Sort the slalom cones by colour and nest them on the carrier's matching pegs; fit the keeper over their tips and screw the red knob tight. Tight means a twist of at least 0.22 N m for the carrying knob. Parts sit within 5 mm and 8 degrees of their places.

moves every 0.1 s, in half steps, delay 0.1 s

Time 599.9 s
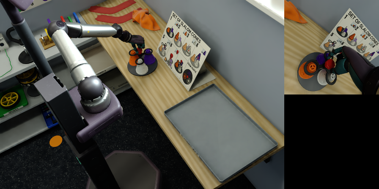C549 R448822619500600500591500542013t500527625i529566626m506545569r490541563l478541556e364724559

Rt514507498i491494497
Rt514508498i491493497
Rt513510498i492491498
Rt511511498i494490498
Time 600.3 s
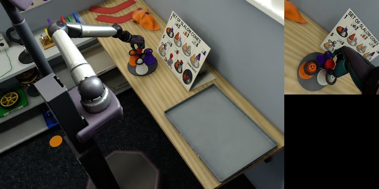C549 R448822619500600500591500542021t511522625i518571625m506545569r490541563l478541556e364724559

Rt506501500i496500500
Rt503498500i498502500
Rt501496500i499504500
Rt498497500i502503500
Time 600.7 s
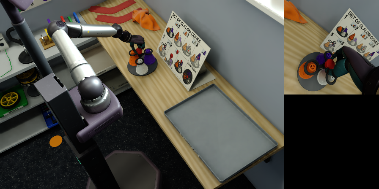C549 R448822619500600500591500542024t516520625i514574626m506545569r490541563l478541556e364724559

Rt490499500i509501500
Rt483504500i516496500
Rt481508499i517492500
Rt488510499i511491499
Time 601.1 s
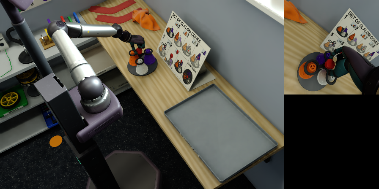C549 R448822619500600500591500542022t500521626i530572626m506545569r490541563l478541556e364724559

Rt498511500i502491499
Rt506512500i496490498
Rt508511500i494489498
Rt509508500i494492498
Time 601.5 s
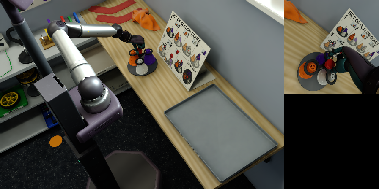C549 R448822619500600500591500542010t497529625i532564625m506545569r490541563l478541556e364724559

Rt510506500i494493498
Rt511506500i493494498
Rt512506499i492494498
Rt513507499i491494498
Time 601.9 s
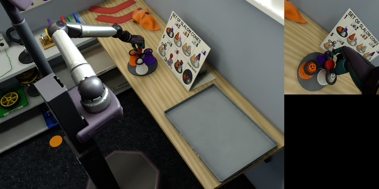C549 R448822619500600500591500542015t501526625i528567626m506545569r490541563l478541556e364724559

Rt514508498i491493497
Rt514509498i492492497
Rt513511498i494490498
hold
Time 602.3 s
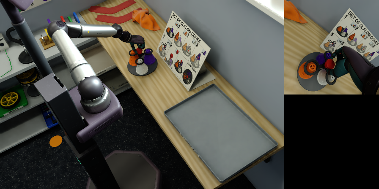C549 R448822619500600500591500542021t512522625i517571625m506545569r490541563l478541556e364724559

Rt505500500i498501500
Rt503497500i499504500
Rt501497499
Rt494498499i506502499
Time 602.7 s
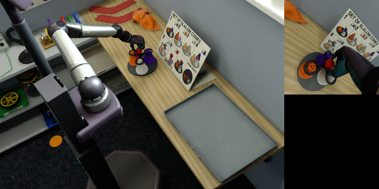C549 R448822619500600500591500542025t516519625i514575626m506545569r490541563l478541556e364724559

Rt485502500i513498500
Rt481507500i518493500
Rt485509500i514491500
Rt494510499i506491499
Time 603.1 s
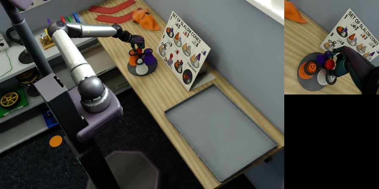C549 R448822619500600500591500542018t497523625i532569626m506545569r490541563l478541556e364724559

Rt504511500i498490499
Rt508512500i494489498
Rt509508500i494492498
Rt509507500i494493498
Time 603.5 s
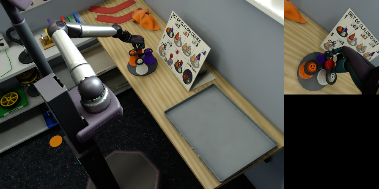C549 R448822619500600500591500542011t497529625i532564625m506545569r490541563l478541556e364724559

Rt510507500i493493498
Rt511507500i492494498
Rt513507499i492494498
Rt513508498i491493497
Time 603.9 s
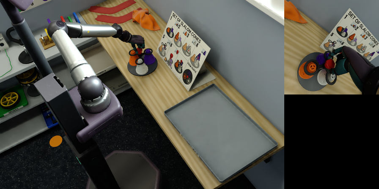C549 R448822619500600500591500542017t503525626i526568626m506545569r490541563l478541556e364724559

Rt513509497i492492497
Rt512510497i493491497
Ri495490498
Rt505500500i497501500
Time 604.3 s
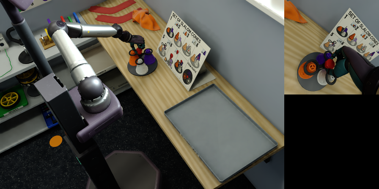C549 R448822619500600500591500542020t514522625i516571625m506545569r490541563l478541556e364724560

Rt502497500i498504500
Rt501496500i499504500
Rt497497500i503503500
Rt489500500i511500500
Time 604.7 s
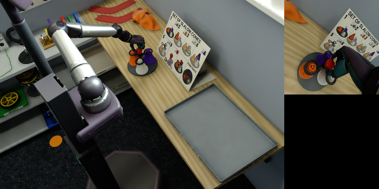C549 R448822619500600500591500542026t515519625i515575625m506545569r490541563l478541556e364724559

Rt482505500i517495500
Rt482509499i517492500
Rt490510499i509491499
Rt500510500i500491499
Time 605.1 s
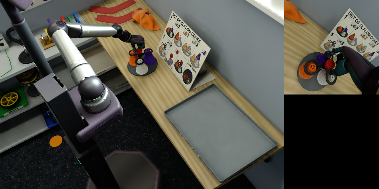C549 R448822619500600500591500542015t495526624i534568625m506545569r490541563l478541556e364724559

Rt507511500i495489498
Rt508511500i494490498
Rt509507500i495493498
Rt510506500i494494498
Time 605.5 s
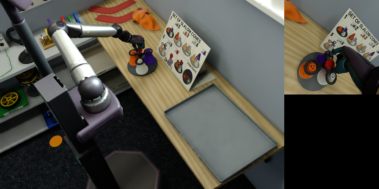C549 R448822619500600500591500542010t497530625i532564625m506545569r490541563l478541556e364724559

Rt511505500i493495498
Rt512506499i492495498
Rt513506499i491494498
Rt513507498i491493498
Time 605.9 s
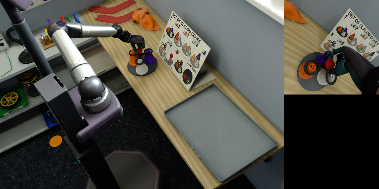C549 R448822619500600500591500542016t505525625i524568626m506545569r490541563l478541556e364724559

Rt512509498i492492498
Rt511510498i494491498
Ri497491498
Rt504498500i498503500
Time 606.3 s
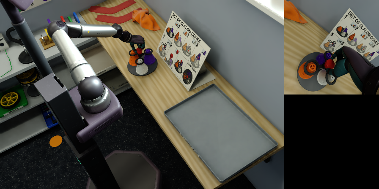C549 R448822619500600500591500542020t515523625i514570625m506545569r490541563l478541556e364724559

Rt502495499i499505500
Rt499496500i501505500
Rt492498500i508502500
Rt484503500i515497500
